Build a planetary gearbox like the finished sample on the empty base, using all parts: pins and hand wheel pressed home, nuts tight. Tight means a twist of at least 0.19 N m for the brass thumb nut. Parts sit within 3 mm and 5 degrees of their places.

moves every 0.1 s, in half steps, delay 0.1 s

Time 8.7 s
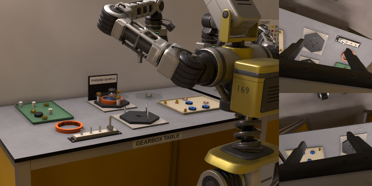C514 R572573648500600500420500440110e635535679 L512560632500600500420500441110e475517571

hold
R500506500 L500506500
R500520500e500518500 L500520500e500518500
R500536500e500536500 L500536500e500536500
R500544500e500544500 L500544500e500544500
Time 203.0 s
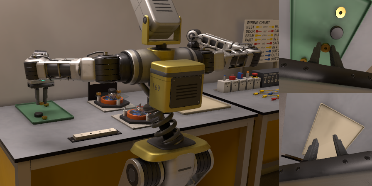C514 R567596717500600500406500535040e626558681 L394622680499600500419499441024e402567608

L606486487499486497500
L606488487499486497500
L606490487498486499500
L607490490498486499500
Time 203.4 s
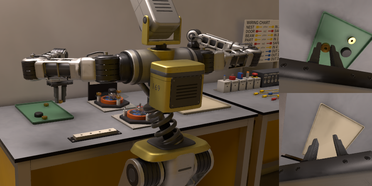C514 R567596717500600500406500535040e626558681 L417619677500600500426499433024e401567607

L607490490499486497500
L607488490501484498500
L605488489500484500500
L605490489498486499500e519494539
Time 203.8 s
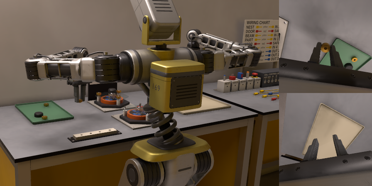C514 R567595717500600500406500535040e626558681 L440616675500600500434499425024e404568613

L607490490499486497500
L608488488501486498500
L606490487500486500500
L603492488500486500500
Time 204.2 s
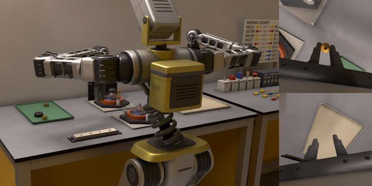C514 R567595717500600500406500535040e626558681 L463614672500600499442500418024e411567623

L601494489501486498500
L592498490501488498500
L576504493498490499500
L552510494498492499500
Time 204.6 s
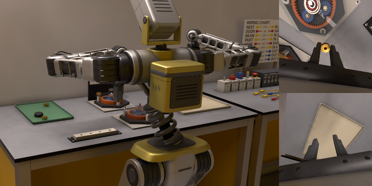C514 R567596717500600500406500535040e626558681 L481614671500600499449500414024e418568632

L531514497501494498500
L513512499
L504508500
hold
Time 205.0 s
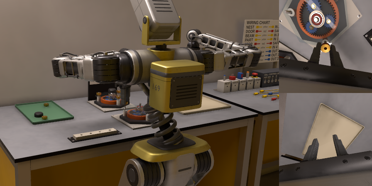C514 R567596717500600500406500535040e626558681 L487616670501600499452500412024e423570636

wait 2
L500502500
L499504502
L499506502
L500506500
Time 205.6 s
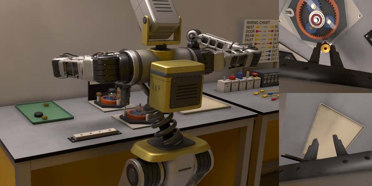C514 R567596717500600500406500535040e626558681 L487617670501600499452500412024e423570636

L500508500
L500508500
hold
hold
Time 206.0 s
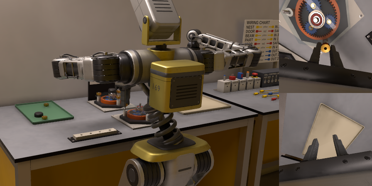C514 R567596717500600500406500535040e626558681 L487619670501600499452500412024e423571636

L500500500
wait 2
L500504500
L500508500
L500510500
L500508500
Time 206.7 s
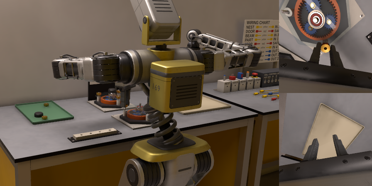C514 R567596717500600500406500535040e626558681 L487620670501600499452500412024e423571636

hold
hold
L500500500500544500500
L500500500500588500500e499486502
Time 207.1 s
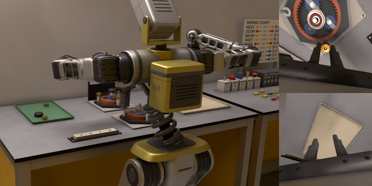C514 R567596717500600500406500535040e626558681 L487621670501600499449500414024e423572636

L500500500500606500500
L500500500500606500500
L498500499500606500500
L498500499500606500500
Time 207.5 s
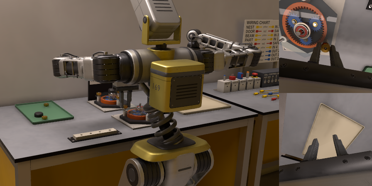C514 R567596717500600500406500535040e626558681 L487621670500600499406500465024e423570636

L498500499500606500500
L498500499500606500500
L498500499500606500500e501486503
L498500499498608499500
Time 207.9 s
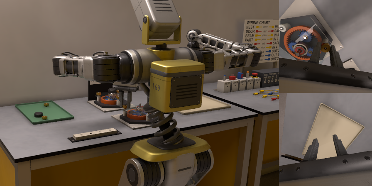C514 R567596717500600500406500535040e626558681 L487621670500600499414500550024e423567637

L498500499498608499500
L498500499500606500500
L498500499500606500500
L498500499499606502500
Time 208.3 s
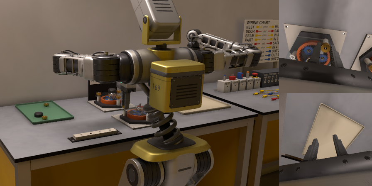C514 R567596717500600500406500535040e626558681 L487621670499600500476500597024e423566637

L498500499500606500500e498488499
L498500499500606500500
L498500499500606500500
L497500501499608502500
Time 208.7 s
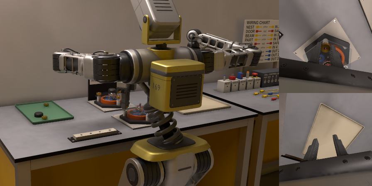C514 R567596717500600500406500535040e626557681 L487621670499600500552500586024e423564637

L499500502500608500500
L499500502500606500500
L500500500500606500500
L500500500500606500500
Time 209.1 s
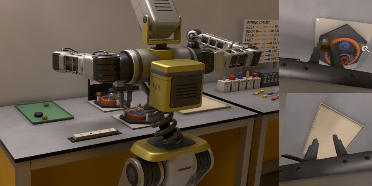C514 R567596717500600500406500535040e626557681 L487621670499600501595500532024e423564637

L500500500500606500500e496490499
L500500500500608500500
L500500500500608500500
L500500500500600500500
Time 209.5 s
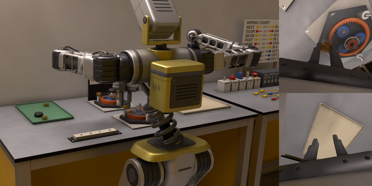C514 R567596717500600500406500535040e626558681 L487621670500600501584500446024e422562637

L500500500500562500500
L500500500500522500500
hold
hold
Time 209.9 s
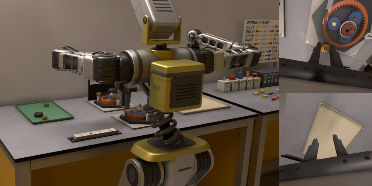C514 R567595717500600500406500535040e626558681 L487621670500600501559500419024e422562637

L500500500500500500510
L500500500500500500508
hold
hold
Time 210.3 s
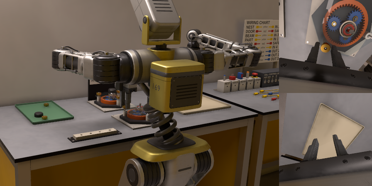C514 R567596717500600500406500535040e626558681 L487621670500600501559500419032e422562637

L500500500500476500500
L500500500500432500500
L500500500500402500500e500500500
L500500500500392500500
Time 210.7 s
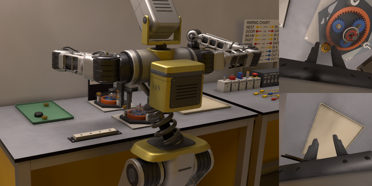C514 R567595717500600500406500535040e626558681 L487621670500600501587500451032e422563637

L500502500500390500500
L500502500500390500500
L499500502500390500500e500500500
Re500504500 L500500500499390502500
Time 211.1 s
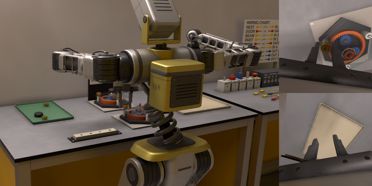C514 R567596717500600500406500535040e627557681 L486621670500600501595500530032e423564637

L500500500499390502500
L500500500500390500500e500504500
L498498499502390501500
L498500499502390501500
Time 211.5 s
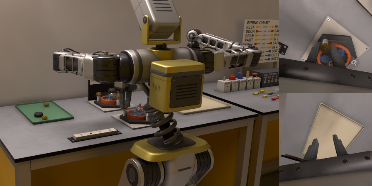C514 R567595717500600500406500535040e626558681 L486621670499600500543500590032e423565637

L500500500500390500500
L500500500500388500500
L501500498500390500500e500504500
L500500500500390500500
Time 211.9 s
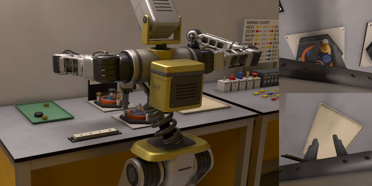C514 R567596717500600500406500535040e626558681 L486621670499600499463500593032e423566637

L500500500500390500500
L500500500500390500500
L500500500500390500500e502502501
L500500500500390500500
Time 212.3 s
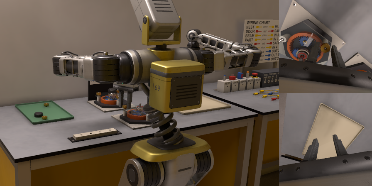C514 R567596717500600500406500535040e626558681 L486621670500600499407500537032e423568637

L500500500500414500500
L500500500500458500500
hold
hold
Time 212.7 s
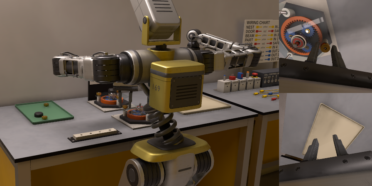C514 R567596717500600500406500535040e626558681 L486621670500600499400500498032e423569637

hold
L503502499502500501468
hold
L502500501
hold
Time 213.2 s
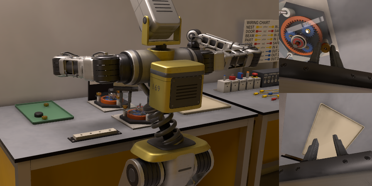C514 R567596717500600500406500535040e626558681 L487621670500600499400500498024e423569637

L502500501500508500500
L502500501501546498500
L502500501501586498500
L502500501500606500500
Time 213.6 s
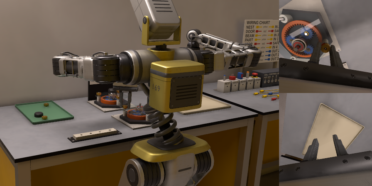C514 R567596717500600500406500535040e626558681 L487621670500600500402500521024e423568637

L502500501500610500500
L502500501501612498500
L502500501501612498500e496488499
L502500501500610500500
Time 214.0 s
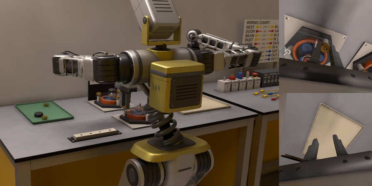C514 R567596717500600500406500535040e626558681 L487621670500600500449500586024e423567637

L502500501500610500500
L503500499498610499500
L503500499498610499500
L503500499500612500500
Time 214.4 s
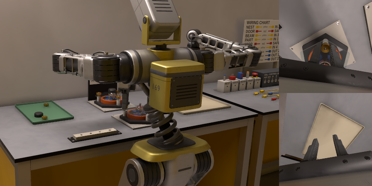C514 R567596717500600500406500535040e626558681 L487621670500600500527500596024e423565637

L503500499500612500500e498492499
L503500499498610499500
L503500499498610499500
L503500499498610499500
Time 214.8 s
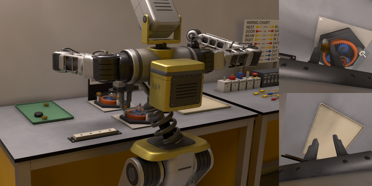C514 R567596717500600500406500535040e627557681 L487621670500600500593500536024e423564637

L501500498498612499500
L501500498500612500500e498492499
Re500506500 L501500498500610500500
L501500498498610499500
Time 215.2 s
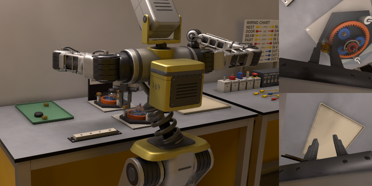C514 R567596717500600500406500535040e627557681 L487621670500600500590500456024e423563637

L501500498498604499500
L501500498500566500500e498492499
hold
hold
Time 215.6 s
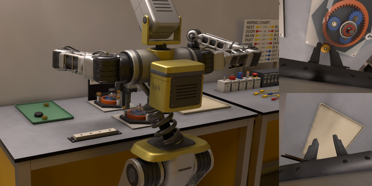C514 R567595717500600500406500535040e626558681 L487621670500600500558500418024e423562637

hold
L501500498498500499510
L501500498498500499508
hold
L499500502
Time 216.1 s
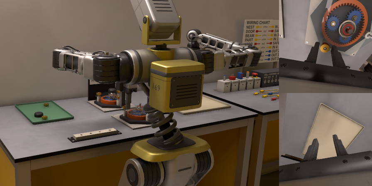C514 R567596717500600500406500535040e626558681 L487621670500600499557500418032e423562637

L499500502500492500500
L500500500500454500500
L500500500502412501500
L500500500502392501500
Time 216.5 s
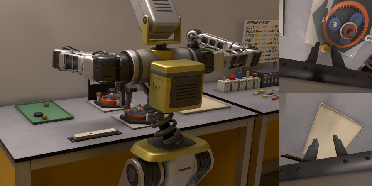C514 R567596717500600500406500535040e626558681 L487621670500600499568499427032e423562637

L500500500500390500500e500502500
L500500500500390500500
L500500500500388500500
L500500500500388500500
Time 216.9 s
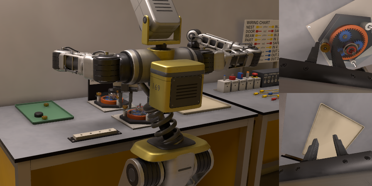C514 R567596717500600500406500535040e626558681 L487621670500600500600500510032e423564637

L500500500500390500500e498498499
L500500500500390500500
L500500500500388500500
L500500500500388500500
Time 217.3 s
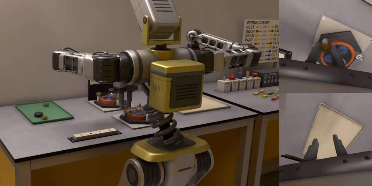C514 R567596717500600500406500535040e626558681 L487621670500600500560500580032e423564637

L500500500500390500500
L500500500500390500500
L500500500500390500500
L500500500500388500500e502504501
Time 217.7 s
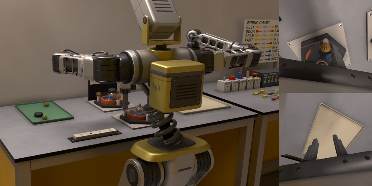C514 R567596717500600500406500535040e626558681 L487621670500600500482500598032e423567637

L500500500500388500500
L500500500500390500500
L500500500500390500500
L500500500500390500500e502504501
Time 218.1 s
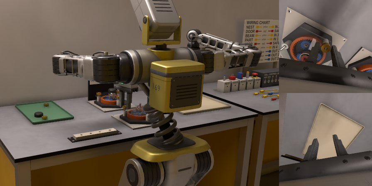C514 R567596717500600500406500535040e626558681 L487621670500600500416500554032e423568637

L500500500500388500500
L500500500500388500500
L500500500500390500500
L500500500500390500500e502506501
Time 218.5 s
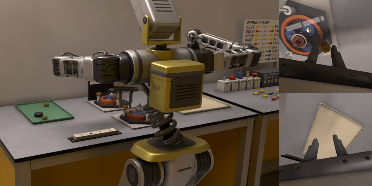C514 R567596717500600500406500535040e626558681 L487621670499600500403499474032e423570637

L500500500500388500500
L500500500500388500500
L500500500500390500500
L500500500500390500500
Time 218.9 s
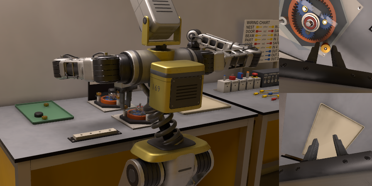C514 R567595717500600500406500535040e626558681 L487621670500600499454499411032e424572636

L500500500502396501500
L500502500500434500500
Le498496499
hold
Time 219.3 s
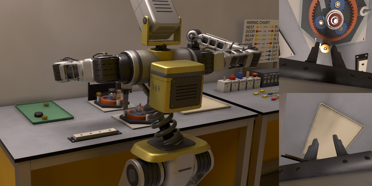C514 R567596717500600500406500535040e626558681 L487621670500600500510500401032e424574636

hold
L498498499502500501500
L496498499502500501468
hold
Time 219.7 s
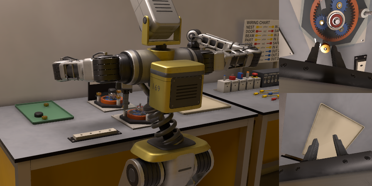C514 R567596717500600500406500535040e626558681 L487621670500600500512500401027e423573636

hold
hold
L498500499500508500500
L498500499500546500500
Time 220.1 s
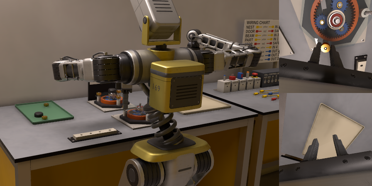C514 R567596717500600500406500535040e626558681 L487621670500600500510500400024e423573636

L498500499499586502500
L498500499499608502500
L498500499500612500500
L499500497500612500500
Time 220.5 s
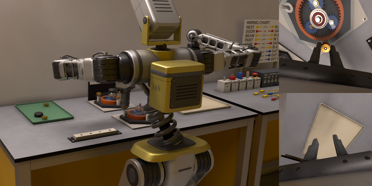C514 R567596717500600500406500535040e626558681 L487621670500600500442500418024e423572636

L499500497499612502500e497484501
L499500497499612502500
L499500497499612502500
L499500497499612502500
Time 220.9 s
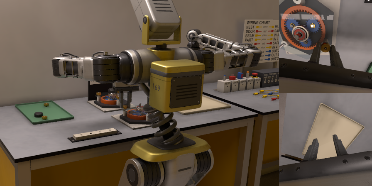C514 R567596717500600500406500535040e626558681 L487621670500600501401500487024e423569636

L499500497499614502500
L499500497499614502500
L499500497499612502500e499484502
L499500497499612502500
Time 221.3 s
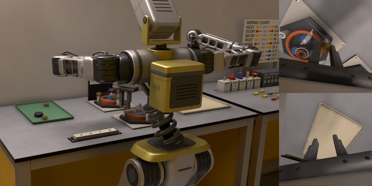C514 R567596717500600500406500535040e626558681 L487621670500600501417500556024e423568636

L498500499499612502500
L498500499499612502500
L498500499499612502500
L498500499499612502500
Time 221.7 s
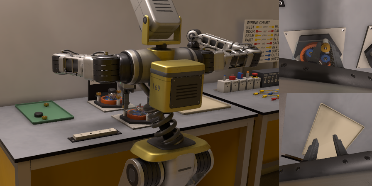C514 R567596717500600500406500535040e626558681 L487621670500600500495500600024e423566636

L498500499499612502500e501486503
L498500499500612500500
L498500499500612500500
L498500499502612501500
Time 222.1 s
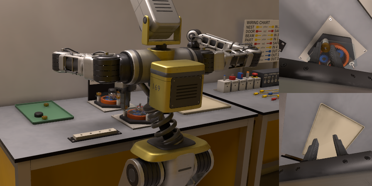C514 R567596717500600500406500535040e626558681 L487621670500600500570500571024e423564637

L498500499502612501500
L498500499500612500500
L498500499499612502500e498490499
Re501500498 L498500499499614502500
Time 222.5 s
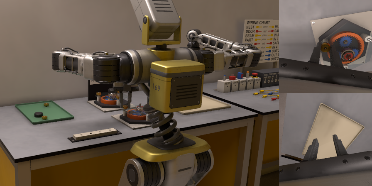C514 R567595718500600500406500535040e626557681 L487621670500600500600500497024e423563637

L498500499500614500500
L498500499500612500500e498494499
L498500499499604502500
L498500499499566502500
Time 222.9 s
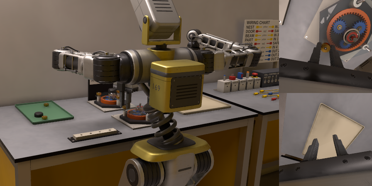C514 R567595717500600500406500535040e626558681 L487621670500600500567500425024e423562637

L498500499500524500500
hold
hold
L498500499500500500510
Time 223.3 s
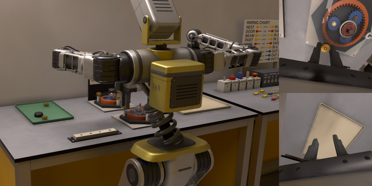C514 R567596717500600500406500535040e626558681 L487621670500600500558500419024e423562637

L498500499500500500508
hold
hold
L502500501500492500500
